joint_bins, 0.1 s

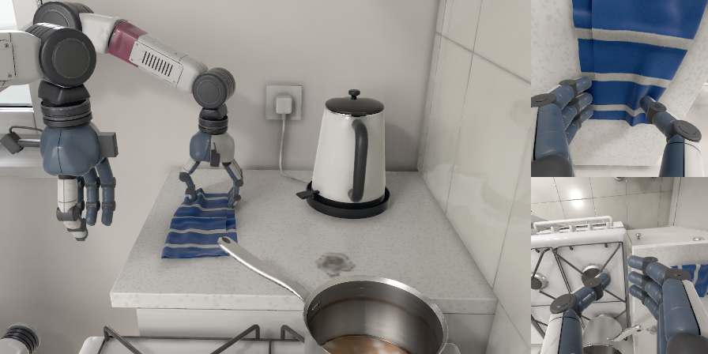R joints 154 33 56 95 127 84 138, 575 -189 1062, 0 0 -100, 0 100 0, 22, tips 0 -21 145, 23 19 146, 0 19 146, -23 19 147. L joints 142 -3 11 60 -6 -69 17, 704 160 932, -7 -1 -100, -99 -10 7, 64, tips 0 37 145, 23 -45 147, 0 -44 146, -23 -45 147. Torso joints 121. Camera 843 -807 1416, -2 91 -41, 100 2 0

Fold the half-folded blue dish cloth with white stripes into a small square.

128 128 128 128 128 128 128 44 128 128 128 128 128 128 128 128 128 128 128 128 128 128 128 128 128 128 128 157 128 128 128 128 128 128 128 128 128 128 128 128 128
